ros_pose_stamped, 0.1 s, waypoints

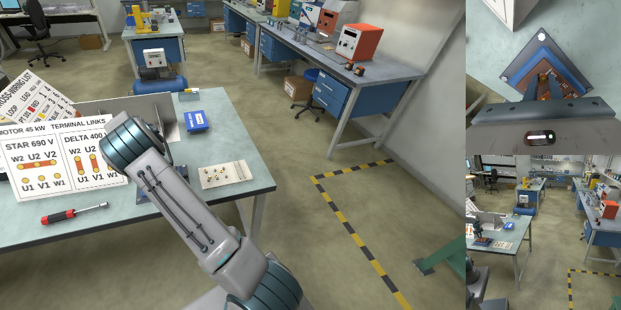R 691 94 69, 0 0 -100, 57 -82 0, 21. Base. Camera -5 108 721, 63 -38 -68, -51 -86 0
pose: {position: {x: 0.6906, y: 0.0938, z: 0.0694}, orientation: {x: -0.954, y: -0.300, z: -0.002, w: 0.001}}
gripper: {position: 0.0209}
base: {forward: 0.0000, left: 0.0000, turn_left: 0.000}

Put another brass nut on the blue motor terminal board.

pose: {position: {x: 0.6879, y: 0.0894, z: 0.0843}, orientation: {x: -0.952, y: -0.307, z: -0.002, w: 0.000}}
gripper: {position: 0.0205}
base: {forward: 0.0003, left: 0.0000, turn_left: 0.000}
